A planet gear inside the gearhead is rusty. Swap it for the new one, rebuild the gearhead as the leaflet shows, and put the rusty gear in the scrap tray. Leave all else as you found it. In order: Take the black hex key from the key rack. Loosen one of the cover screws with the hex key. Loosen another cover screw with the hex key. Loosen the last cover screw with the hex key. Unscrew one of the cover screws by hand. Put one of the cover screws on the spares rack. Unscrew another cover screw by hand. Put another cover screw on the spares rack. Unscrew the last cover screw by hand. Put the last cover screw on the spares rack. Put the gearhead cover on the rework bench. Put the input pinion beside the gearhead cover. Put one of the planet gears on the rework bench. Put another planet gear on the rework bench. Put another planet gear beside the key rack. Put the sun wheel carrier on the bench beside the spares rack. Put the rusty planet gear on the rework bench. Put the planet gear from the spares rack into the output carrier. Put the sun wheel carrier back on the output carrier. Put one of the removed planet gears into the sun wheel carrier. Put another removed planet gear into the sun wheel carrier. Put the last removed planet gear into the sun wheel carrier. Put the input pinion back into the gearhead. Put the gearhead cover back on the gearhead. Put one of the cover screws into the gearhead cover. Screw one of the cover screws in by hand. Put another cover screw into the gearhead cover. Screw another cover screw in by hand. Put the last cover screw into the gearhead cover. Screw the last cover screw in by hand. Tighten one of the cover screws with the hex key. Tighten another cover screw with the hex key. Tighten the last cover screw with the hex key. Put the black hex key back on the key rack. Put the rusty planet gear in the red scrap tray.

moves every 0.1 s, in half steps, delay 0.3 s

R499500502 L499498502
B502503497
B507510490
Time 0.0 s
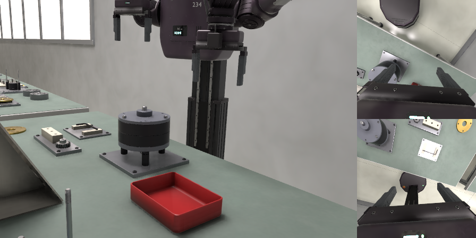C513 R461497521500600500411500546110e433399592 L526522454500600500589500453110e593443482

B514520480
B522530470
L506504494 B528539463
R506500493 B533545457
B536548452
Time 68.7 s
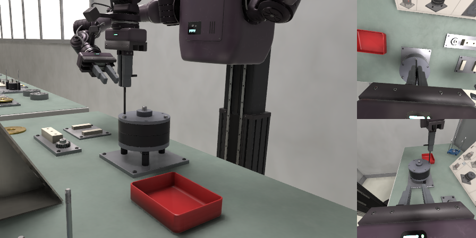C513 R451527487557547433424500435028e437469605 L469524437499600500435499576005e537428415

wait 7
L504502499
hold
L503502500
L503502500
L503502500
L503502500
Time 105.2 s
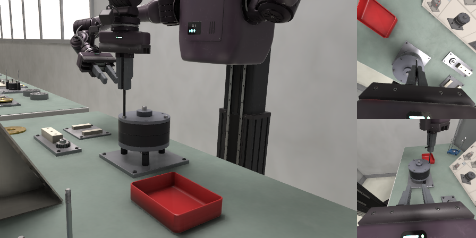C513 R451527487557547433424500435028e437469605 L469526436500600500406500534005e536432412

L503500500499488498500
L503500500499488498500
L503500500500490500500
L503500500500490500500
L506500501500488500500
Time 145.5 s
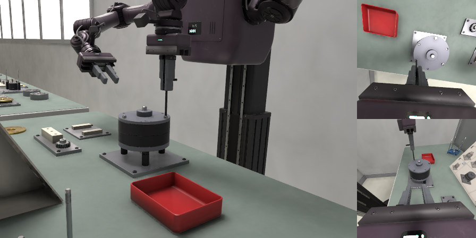C513 R451527487557547433424500435028e437469605 L494526441500600497430502571005e553431407

L503504500500482500500
L503504500500484500500
L504502502500484500500
L506502501500484500500
L504504499502484499500
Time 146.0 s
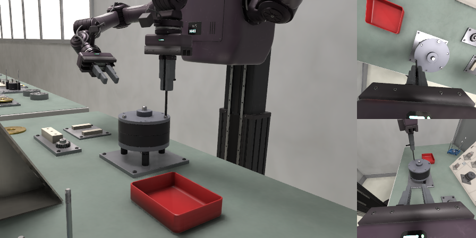C513 R451527487557547433424500435028e437469605 L494526441500600497420502559005e553432406

L504504499502484499500
L506502501500490500500
L506502501500494500500
L506502501500494500500
L506502501500494500500
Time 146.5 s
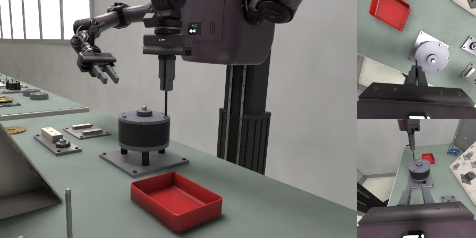C513 R451527487557547433424500435028e437469605 L494526441501600498412502547005e553433406

L506504501500494500500
L504504499502494499500
L503502500500494497500
L504502502499494498500
L506504501500494500500
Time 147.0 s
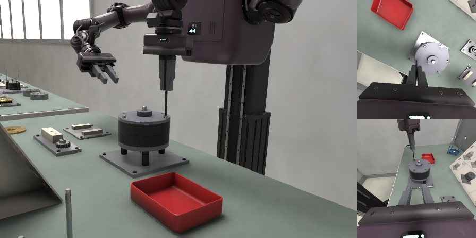C513 R451527487557547433424500435028e437469605 L494526441500600497409501543005e554433405

L506504501500494500500
L506502501500494500500
L504504499502492499500
L504504499502488499500
L506504501500484500500
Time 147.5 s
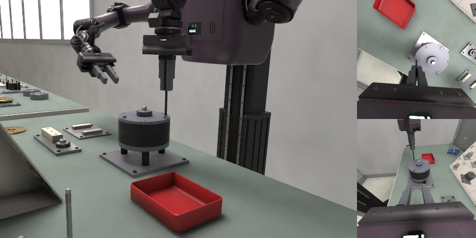C513 R451527487557547433424500435028e437469605 L494526441500600497407501538005e553434405

L506502501500482500500
L506502501500484500500
L506504501502484499500
L506504501502484499500
L506502501502484499500
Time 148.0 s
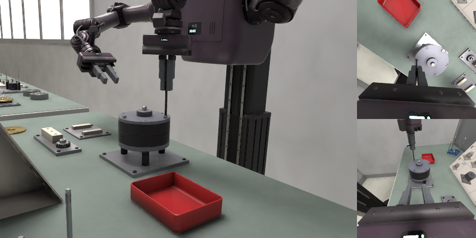C513 R451527487557547433424500435028e437469605 L494526441500600498404501527005e553434405

L504502502499482498500
L504504502499482498500
L506502501502484499500
L506502501502484499500
L506504501502484499500
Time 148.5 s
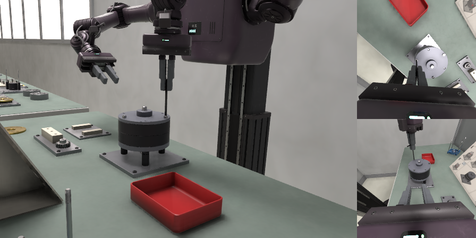C513 R451527487557547433424500435028e437469605 L494526441501600498401501514005e553435405

L507504502500484500500
L507504502500482500500
L506502501502482499500
L506504501502484499500
L506504501502484499500
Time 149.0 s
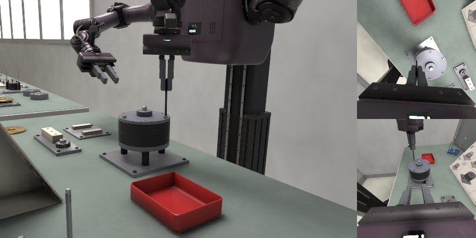C513 R451527487557547433424500435028e437469605 L494526441501600498400501497005e553436404

L506502501502484499500
L506502501502484499500
L506502501502484499500
L506504501502484499500
L504504502500484497500
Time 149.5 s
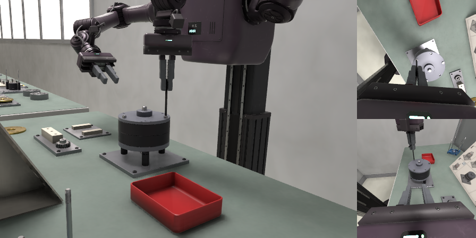C513 R451527487557547433424500435028e437469605 L494526441501600498401501483005e553437404

L504502502500484497500
L506502501502484499500
L506504501502482499500
L507504502500482500500
L506502501502484499500
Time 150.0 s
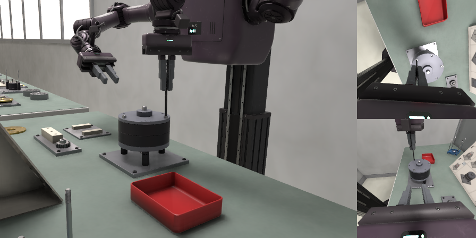C513 R451527487557547433424500435028e437469605 L494526441502600498405501468005e552437404

L507502502502484499500
L506504501502484499500
L504504502502484499500
L504502502502484499500
L504502502502484499500
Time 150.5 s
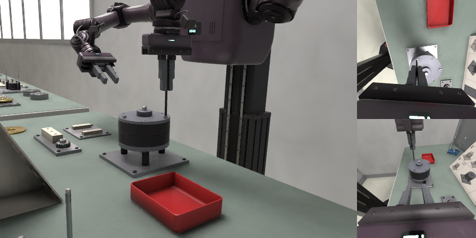C513 R451527487557547433424500435028e437469605 L494526441501600499412501452005e553438403

L504502502502484499500
L504504502502484499500
L504504502502484499500
L504502502502484499500
L504502502502484499500
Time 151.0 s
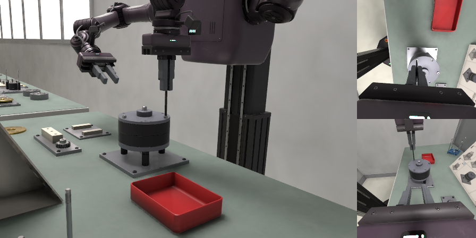C513 R451527487557547433424500435028e437469605 L493526441502600499419501441005e553439403

L504504502502484499500
L507504502501484502500
L507502502501484502500
L504502502502484499500
L503502500503482498500
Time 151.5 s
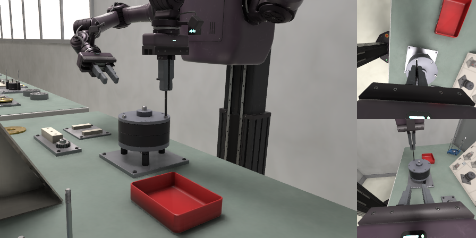C513 R451527487557547433424500435028e437469605 L493526441502600499430501429005e552440403

L504504502502482499500
L505504503500484500500
L504502502502484499500
L504502502502484499500
L504504502502484499500
